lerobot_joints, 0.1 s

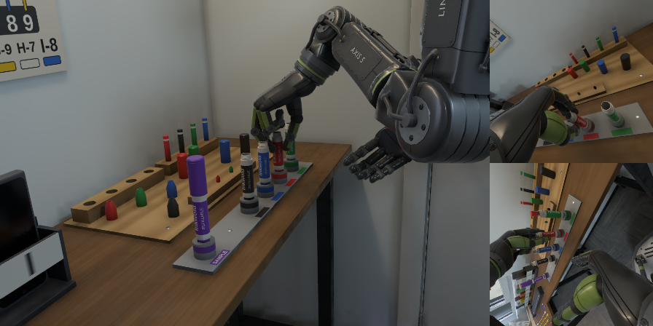R joints -22 11 -36 109 50 -36 75, 232 113 833, -6 100 8, 61 10 -79, 96, tips 15 -12 123, 21 106 124, 4 106 125, -13 107 122, -28 104 102. L joints -3 11 -27 120 -26 -94 62, 382 181 821, 4 -1 -100, -78 -62 -3, 13, tips 14 -32 124, 24 -63 125, 6 -57 125, -10 -43 56, -22 -42 51. Torso joints 476. Camera -161 775 1045, 70 -65 -30, -70 -71 -6
{"right_j1.pos": -21.6, "right_j2.pos": 11.3, "right_j3.pos": -36.0, "right_j4.pos": 109.0, "right_j5.pos": 50.5, "right_j6.pos": -36.1, "right_j7.pos": 75.0, "right_grip.pos": 100, "right_thumb_x.pos": 15.0, "right_thumb_y.pos": -12.0, "right_thumb_z.pos": 123.1, "right_index_x.pos": 21.1, "right_index_y.pos": 105.7, "right_index_z.pos": 124.2, "right_middle_x.pos": 4.0, "right_middle_y.pos": 106.2, "right_middle_z.pos": 125.3, "right_ring_x.pos": -12.5, "right_ring_y.pos": 106.7, "right_ring_z.pos": 121.6, "right_little_x.pos": -28.1, "right_little_y.pos": 104.4, "right_little_z.pos": 102.2, "left_j1.pos": -2.7, "left_j2.pos": 11.3, "left_j3.pos": -26.9, "left_j4.pos": 119.9, "left_j5.pos": -25.7, "left_j6.pos": -94.0, "left_j7.pos": 62.3, "left_grip.pos": 13, "left_thumb_x.pos": 13.9, "left_thumb_y.pos": -32.3, "left_thumb_z.pos": 124.0, "left_index_x.pos": 24.4, "left_index_y.pos": -62.9, "left_index_z.pos": 125.3, "left_middle_x.pos": 5.6, "left_middle_y.pos": -56.8, "left_middle_z.pos": 124.6, "left_ring_x.pos": -10.3, "left_ring_y.pos": -43.1, "left_ring_z.pos": 56.2, "left_little_x.pos": -21.7, "left_little_y.pos": -41.7, "left_little_z.pos": 51.0, "t1.pos": 476.4}

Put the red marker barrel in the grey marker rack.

{"right_j1.pos": -21.6, "right_j2.pos": 11.3, "right_j3.pos": -36.0, "right_j4.pos": 109.0, "right_j5.pos": 50.5, "right_j6.pos": -36.2, "right_j7.pos": 75.0, "right_grip.pos": 100, "right_thumb_x.pos": 14.9, "right_thumb_y.pos": -11.9, "right_thumb_z.pos": 123.1, "right_index_x.pos": 21.1, "right_index_y.pos": 105.6, "right_index_z.pos": 124.3, "right_middle_x.pos": 3.9, "right_middle_y.pos": 106.2, "right_middle_z.pos": 125.3, "right_ring_x.pos": -12.6, "right_ring_y.pos": 106.7, "right_ring_z.pos": 121.6, "right_little_x.pos": -28.2, "right_little_y.pos": 104.3, "right_little_z.pos": 102.2, "left_j1.pos": -2.7, "left_j2.pos": 11.3, "left_j3.pos": -26.9, "left_j4.pos": 119.9, "left_j5.pos": -25.7, "left_j6.pos": -93.9, "left_j7.pos": 62.3, "left_grip.pos": 37, "left_thumb_x.pos": 14.9, "left_thumb_y.pos": -21.2, "left_thumb_z.pos": 124.0, "left_index_x.pos": 24.4, "left_index_y.pos": -73.4, "left_index_z.pos": 125.3, "left_middle_x.pos": 5.6, "left_middle_y.pos": -71.9, "left_middle_z.pos": 125.1, "left_ring_x.pos": -10.3, "left_ring_y.pos": -41.6, "left_ring_z.pos": 59.2, "left_little_x.pos": -21.7, "left_little_y.pos": -40.7, "left_little_z.pos": 54.0, "t1.pos": 476.4}
